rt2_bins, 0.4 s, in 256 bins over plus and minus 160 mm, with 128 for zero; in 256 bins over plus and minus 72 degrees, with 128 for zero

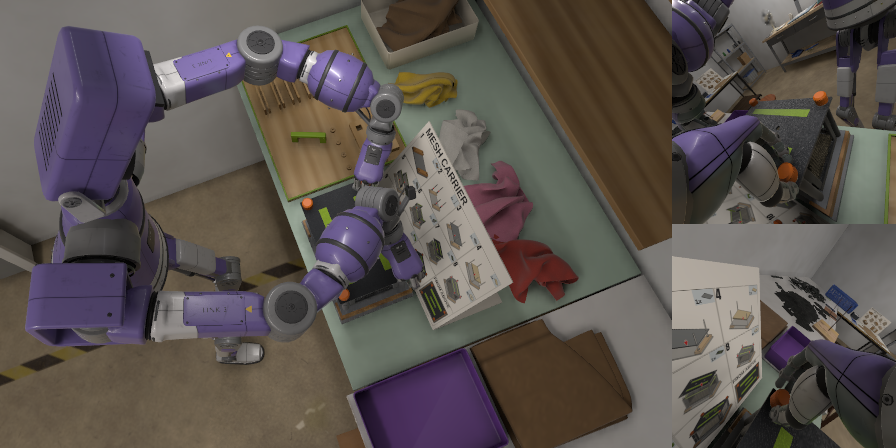R 578 -78 188, 1 0 -100, 43 -90 1, 25, tips 15 27 125, 24 66 125, 7 67 125, -10 42 56. L 508 153 186, -1 1 -100, 39 92 0, 24, tips 15 -27 124, 24 -65 125, 6 -67 125, -10 -43 56. Base. Camera 454 -413 1414, -2 35 -94, 100 -8 -5

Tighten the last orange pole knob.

0 128 128 127 128 128 206 180 128 127 128 128 129 128 128 128 128 128 128 129 128 128 128 128 127 201 184 128 128 128 128 127 128 128 129 128 128 129 130 128 128 128
